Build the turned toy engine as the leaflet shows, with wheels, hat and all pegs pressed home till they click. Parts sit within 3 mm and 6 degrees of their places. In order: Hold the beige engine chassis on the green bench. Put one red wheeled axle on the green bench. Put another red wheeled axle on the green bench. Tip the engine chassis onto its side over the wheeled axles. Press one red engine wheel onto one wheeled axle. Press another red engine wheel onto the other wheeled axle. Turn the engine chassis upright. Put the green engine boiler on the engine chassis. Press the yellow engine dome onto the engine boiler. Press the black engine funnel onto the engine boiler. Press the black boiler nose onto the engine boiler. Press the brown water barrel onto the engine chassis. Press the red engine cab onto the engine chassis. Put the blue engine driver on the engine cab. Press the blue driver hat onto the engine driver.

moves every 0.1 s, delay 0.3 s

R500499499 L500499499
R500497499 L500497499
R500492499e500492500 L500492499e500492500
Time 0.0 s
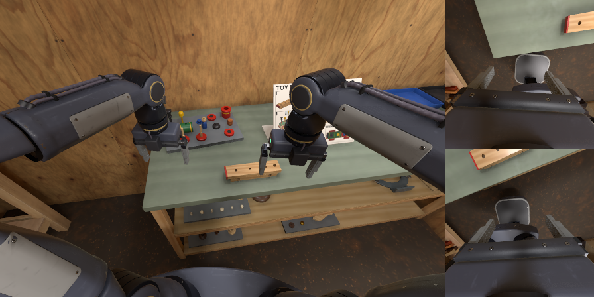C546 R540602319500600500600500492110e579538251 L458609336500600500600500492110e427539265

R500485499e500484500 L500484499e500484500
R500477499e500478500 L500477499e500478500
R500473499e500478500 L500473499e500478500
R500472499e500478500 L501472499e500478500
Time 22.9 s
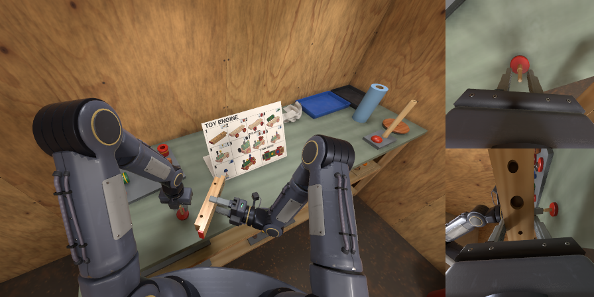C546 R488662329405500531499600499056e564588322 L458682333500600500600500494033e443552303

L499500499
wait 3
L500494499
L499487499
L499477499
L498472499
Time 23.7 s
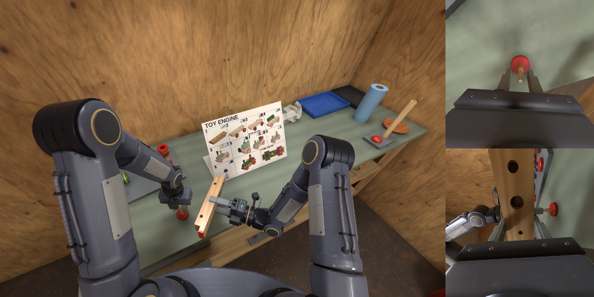C546 R488662329405500531499600499056e564588322 L457681333500600500600500494033e443551303

L492471500
L482474503
L467480507
L456486510
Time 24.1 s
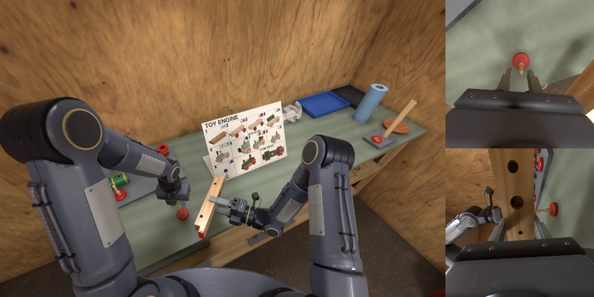C546 R488662329405500531499600499056e564588322 L457673333500600500600500494033e440548297

L450491511
L451493512
L451493513
L450492514
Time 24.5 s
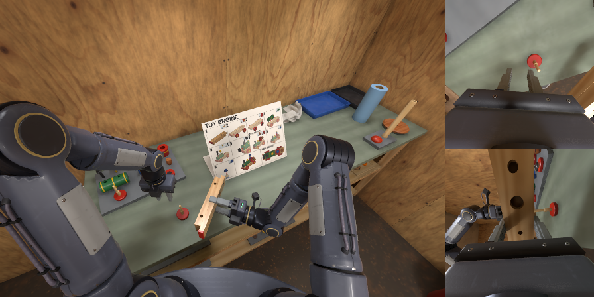C546 R488662330405500531499600499056e564588322 L440665337501600500600499494033e430545288

L448493513
L447494513
L449494513
L451494514
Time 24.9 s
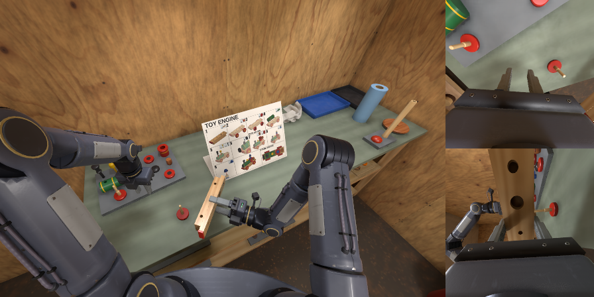C546 R488662329405500531499600499056e564588322 L421662342501600500600499494033e425547287

L454496514
L457498513
L467505509
L479511505
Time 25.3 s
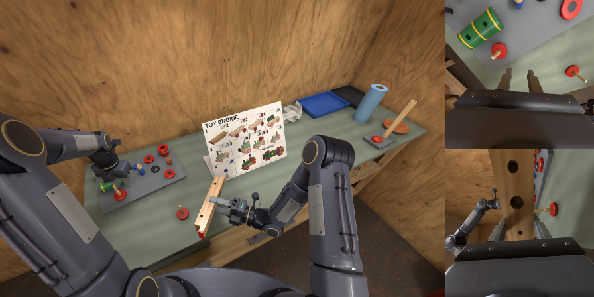C546 R488662329405500531499600499056e564588322 L401660347501600500600499494033e419550290

L491512502
L497509500
L500504499
hold
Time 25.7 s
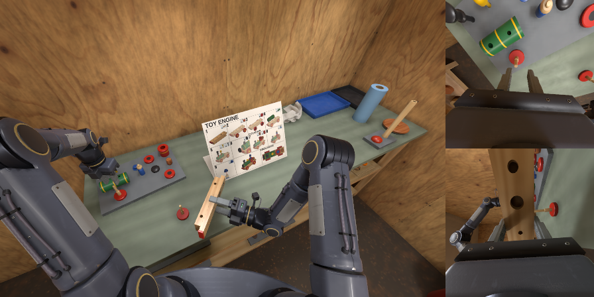C546 R488662329405500531499600499056e564588322 L388663351501600499600499494033e414556294

L501499499
hold
hold
hold
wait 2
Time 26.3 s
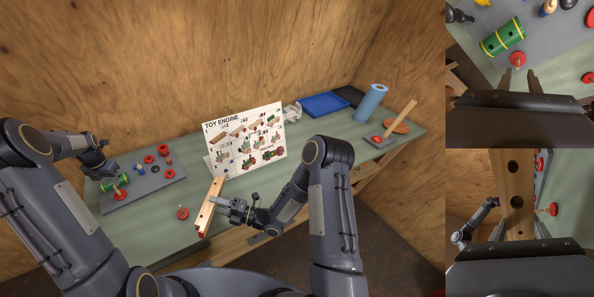C546 R488662329405500531499600499056e564588322 L388665351500600500600500494033e413557295

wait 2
L500502500
L498506501
L497513502
L498518502
L500520500
L500517500
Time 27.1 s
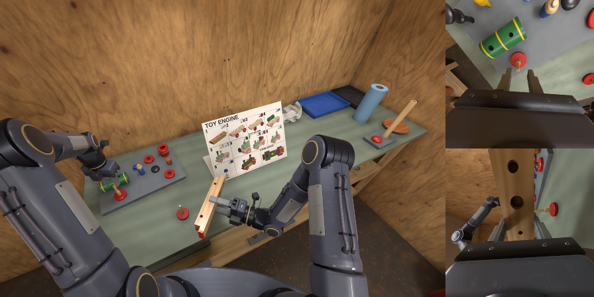C546 R488662329405500531499600499056e564588322 L387667352500600500600500494033e413558296

L501512499
L500507499
hold
hold
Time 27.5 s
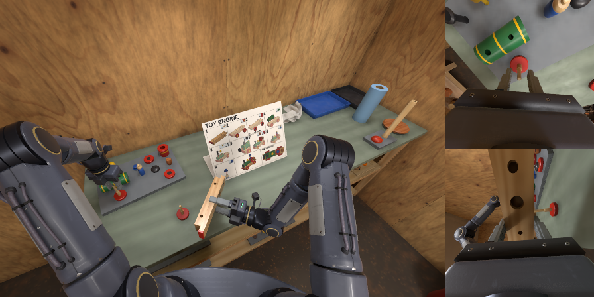C546 R488662329405500531499600499056e564588322 L386675353500600500600500494033e411563300

hold
L501499498500500500467
hold
L501499499
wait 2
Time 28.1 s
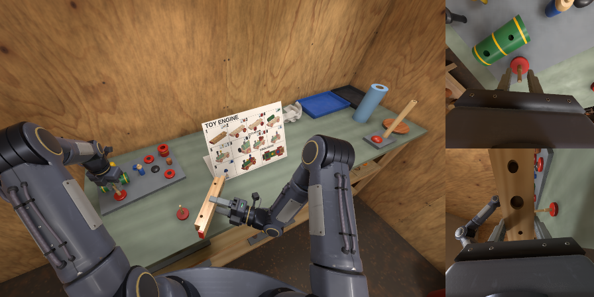C546 R488662329405500531499600499056e564588322 L386677352500600500600500494033e411564301

hold
hold
hold
L501494499
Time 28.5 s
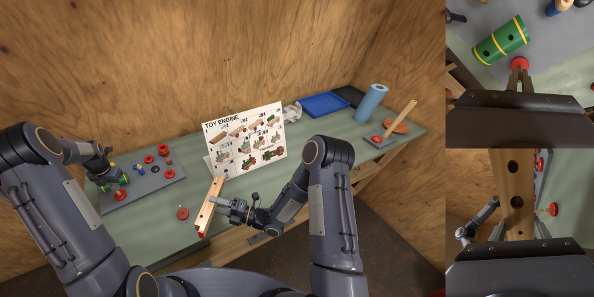C546 R488662329405500531499600499056e564588322 L386677352500600500600500494008e411564301

L501486498
L501480498
L502478498
L502482498
hold
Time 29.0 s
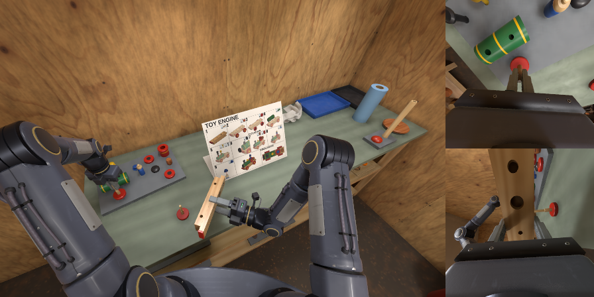C546 R488662329405500531499600499056e564588322 L386672352500600500600500494008e412561299

hold
hold
hold
L507499500
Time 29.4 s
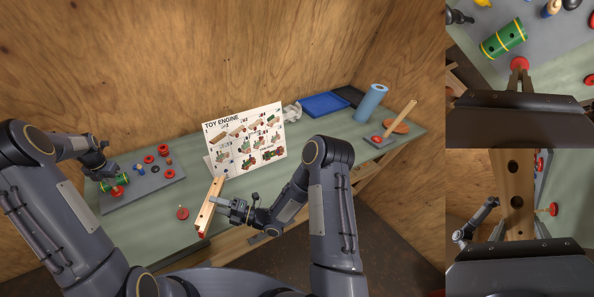C546 R488662329405500531499600499056e564588322 L387668352500600500600500494008e412559297

L515499502
L527499504
L538500506
L547501508
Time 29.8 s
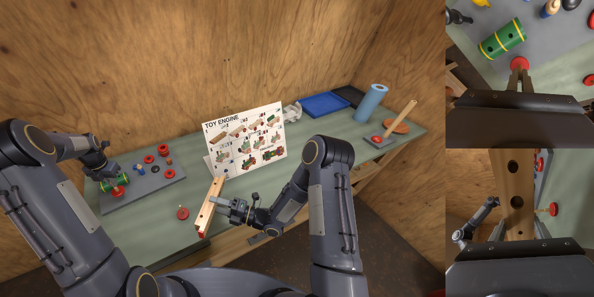C546 R488662329405500531499600499056e564588322 L389668353500600500600500494008e413559298

L551502508
L553502507
L553502506
L555501506
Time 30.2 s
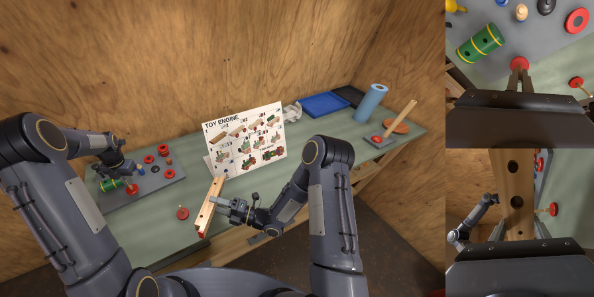C546 R488662329405500531499600499056e564588322 L404669356500600500600500494008e418557299

L556500506
L555499506
L554499506
L555499507
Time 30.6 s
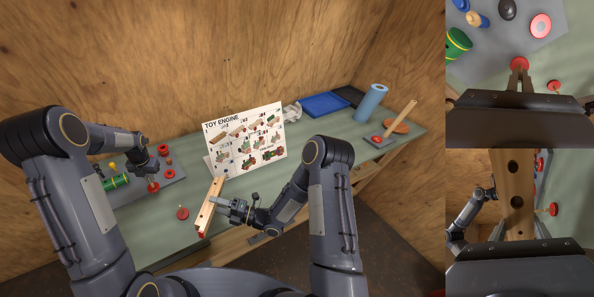C546 R488662329405500531499600499056e564588322 L429670359500600500600500494008e430555304

L555499508
L553502508
L548505508
L540509506
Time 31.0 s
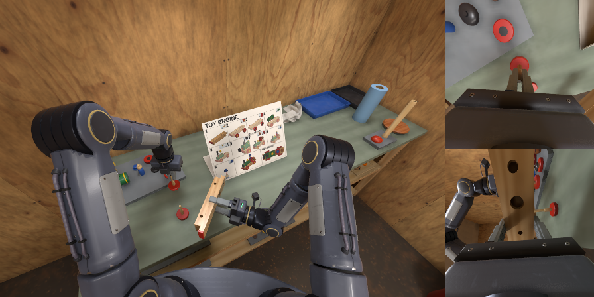C546 R488662329405500531499600499056e564588322 L451670363500600499600500494008e441556308

L529512503
L515516501
L505517500
L500516499
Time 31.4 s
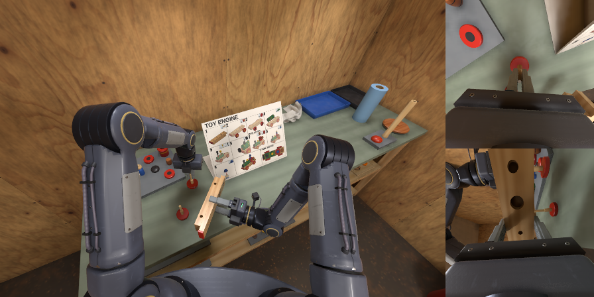C546 R488662329405500531499600499056e564588322 L467673365500600499600500494008e448559312

L499512499
L499508499
L499504499501500500525
L499501499
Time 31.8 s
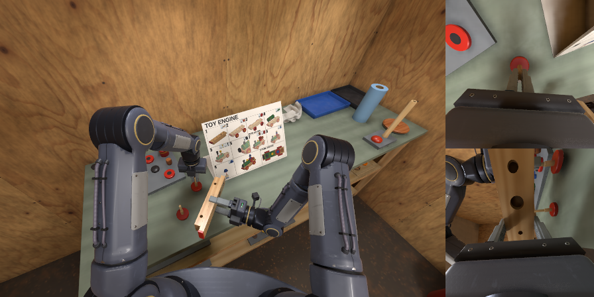C546 R488662329405500531499600499056e564588322 L469680366500600499600500494008e452562315

hold
hold
hold
hold
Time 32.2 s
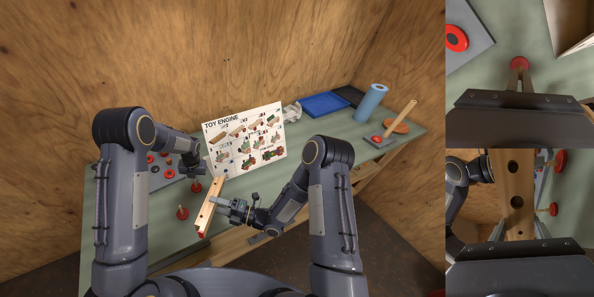C546 R488662329405500531499600499056e564588322 L469682366500600500600500494008e452564316

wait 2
L500494499
L500488499
L500480499
L499474499500500500537
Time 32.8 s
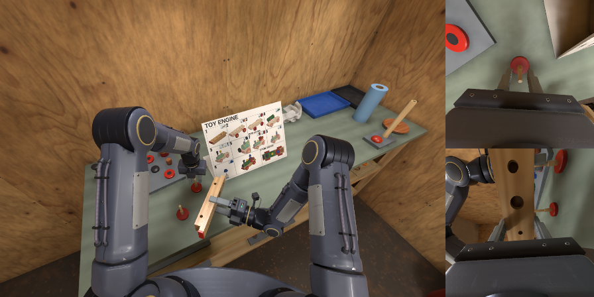C546 R488662329405500531499600499056e564588322 L469682366500600500600500494033e452564316

L494473502
L486478506
L475490511
R499499500 L466501515
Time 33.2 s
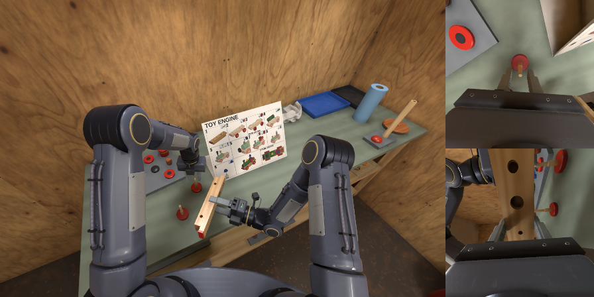C546 R488662329405500531499600499056e564588322 L469673366500600500600500494033e450559312

R495498503 L457507520
R489496506 L455509522
R480494513e485495500 L455512521
R472492519 L460515518
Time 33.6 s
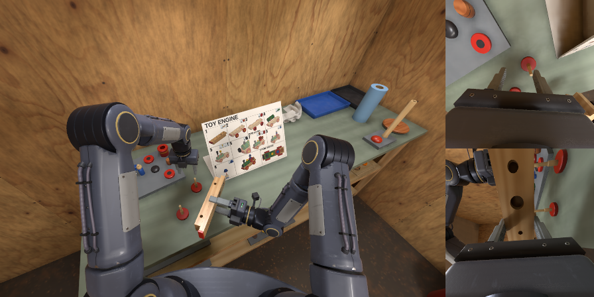C546 R488662330405500531499600499056e564588322 L459670370500600500600500494065e445559312

R467491524 L471517513
R466492528 L481518509
R468495526 L492514504
R473499521 L498509501
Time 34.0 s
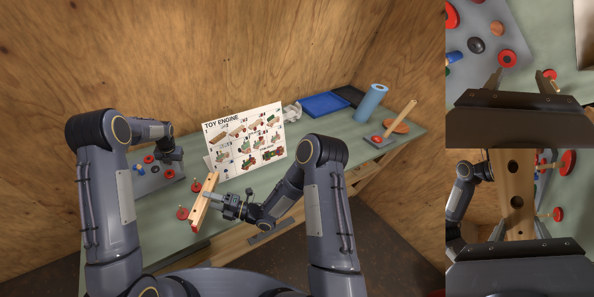C546 R481661335405500531499600499056e559586322 L442675379501600500600499494070e437567317

R481504514 L500504499
R489509508e488511504
R496510503
R499508500
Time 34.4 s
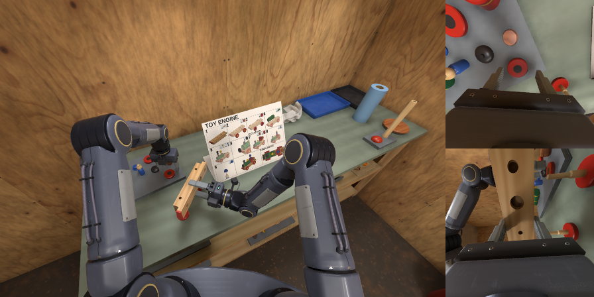C546 R466659346405499531499600499056e550588322 L437682381501600500600499494070e435572320

hold
hold
hold
L501499499
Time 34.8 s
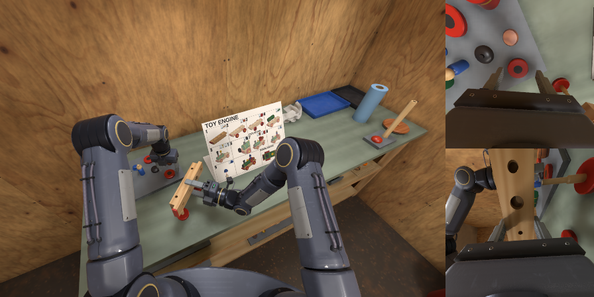C546 R464663348405500531499600499056e548591323 L436682381500600500600500494070e435572320

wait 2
R501500499500501500500
R501501500
R501505500500501500500
R501507500
R501508499500501501500
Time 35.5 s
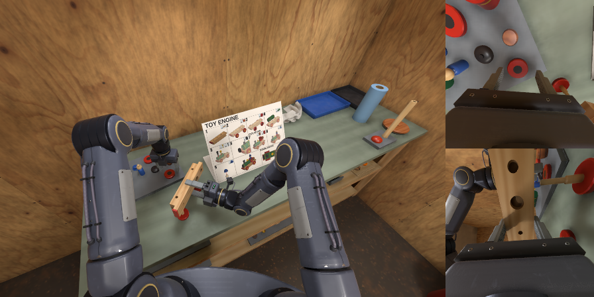C546 R464664348405500532500600499056e548591323 L436682381500600500600500494070e435572321

R500507499
R500506499
R501503500
R501501499
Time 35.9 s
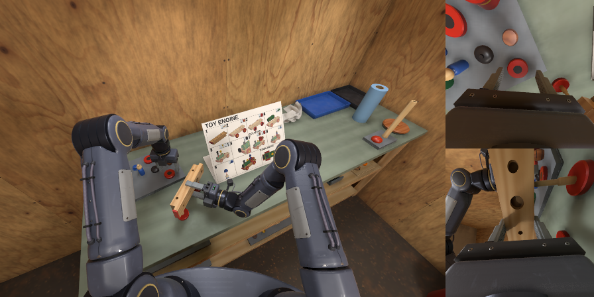C546 R464667348406500533499600499056e548595325 L436682381500600500600500494070e435573321

hold
hold
hold
R501504500
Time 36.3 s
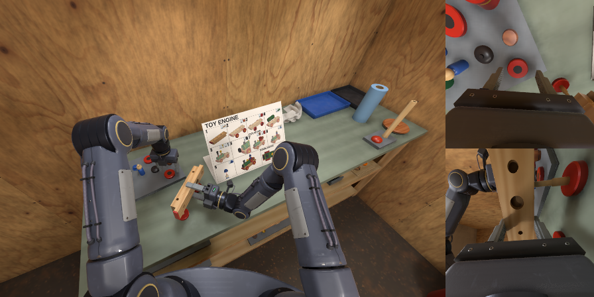C546 R464669348406500533499600499056e547596325 L436682381500600500600500494070e435572321

R501509500
R501514500
R500516499
R500515499
R501513498
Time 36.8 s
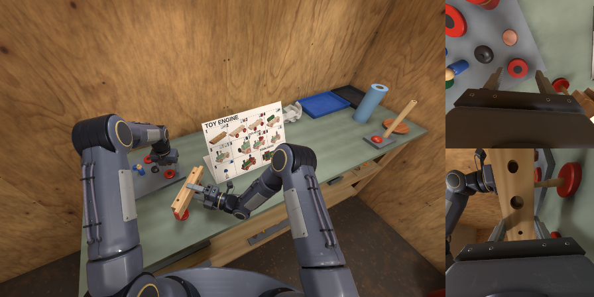C546 R464672349406500533499600499056e547598325 L436682381500600500600500494070e435572321

R501516498
R501518498498500496514
R501511498502500495510
R500500498
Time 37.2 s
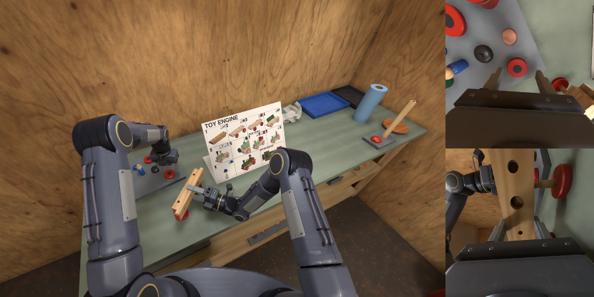C546 R464675349406496533496600499056e547604327 L436682382500600500600500494070e435573321

hold
hold
R500499499500500499500
R499501498499500498500
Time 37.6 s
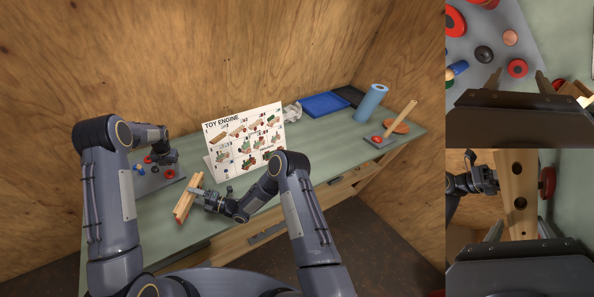C546 R464679348406500533500600499066e546606327 L436682381500600500600500494070e435572321

R499502499499500496500
R499503499499500495500e493492498
R499503500499500495500
R500503500498500495500
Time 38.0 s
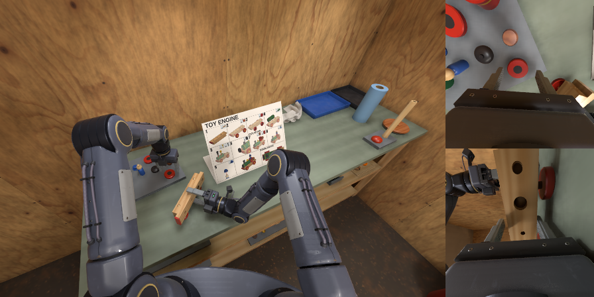C546 R463680348406503533502600498066e546605327 L436682381500600500600500494070e435572321

R500503500498500495500
R499503499498500495500
R499503500499500495500
R500501500499500496500
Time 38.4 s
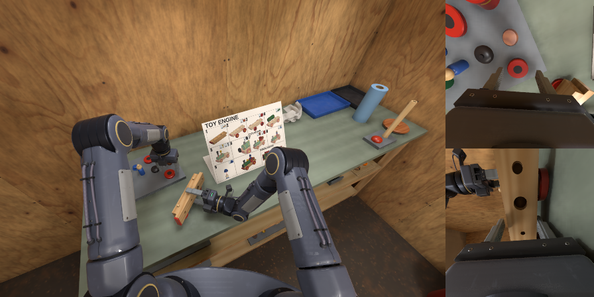C546 R463682349406511533510599496066e544602326 L436682381500600500600500494070e435572321

hold
hold
hold
L499503498
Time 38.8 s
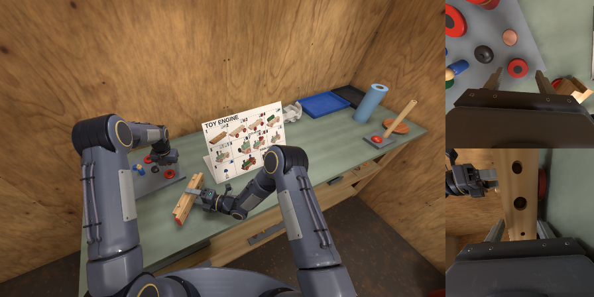C546 R463683349407517533516598494066e542599325 L436682381500600500600500494070e435572321

L498508497
L498514497
L499516498
L499514499
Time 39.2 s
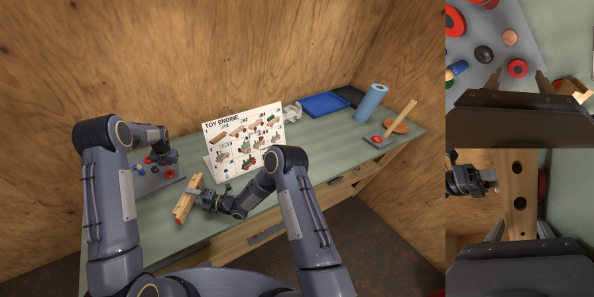C546 R462683349407518533516598494066e542599325 L436683381500600500600500494070e435573321

L500509499
L500504499
hold
hold
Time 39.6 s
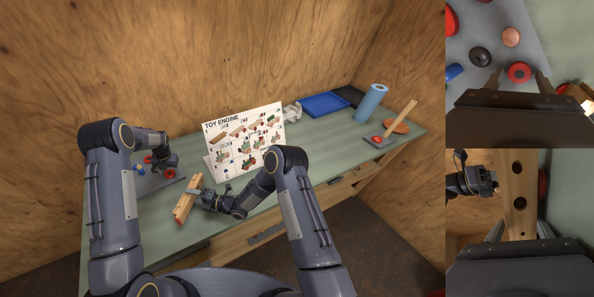C546 R463683349407518533516598494066e542599325 L435689381500600500600500494070e434577323

L501499499500500501460
L501499499500500501460
L501499499500500500460
L500499499500500500460
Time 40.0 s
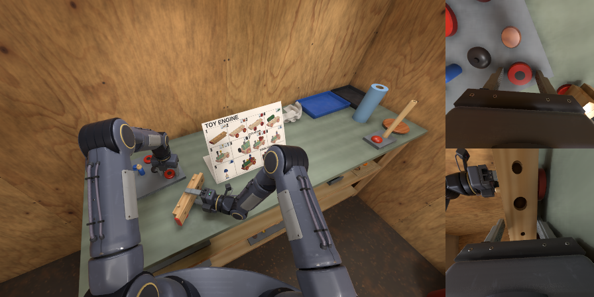C546 R463683349407518533516598494066e542599325 L435690381500600500600500494070e434577323

L501499498500500500460
L501499499500500500490
L501497499500500500490
L500490499500500500490
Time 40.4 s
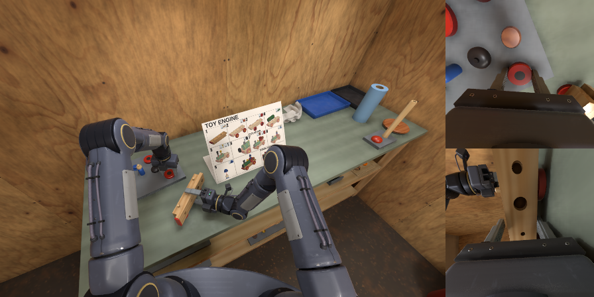C546 R463683349407518533516598494066e542599325 L435690381500600500600500494051e435577323

L499482500
L500478500
L501480499
L502486499
L501494499
